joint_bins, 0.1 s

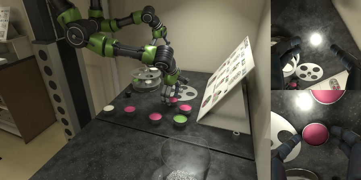R joints -13 20 59 39 -64 105, 582 -43 897, 0 0 -100, -27 -96 0, 60, tips 0 -39 145, 12 38 147, -12 38 147. L joints 6 -15 119 -25 -72 -141, 409 301 1013, 0 0 -100, 71 70 0, 59, tips 0 39 145, 12 -37 146, -12 -38 146. Torso joints 820. Base. Camera 771 -762 1353, -41 78 -48, 90 43 -7

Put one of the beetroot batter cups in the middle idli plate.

128 128 128 128 128 128 104 128 129 128 128 127 128 128 126 128 128 128 128 128 128 128 121 128 128 128 128 128 128 128 128 128 128 128 128 128
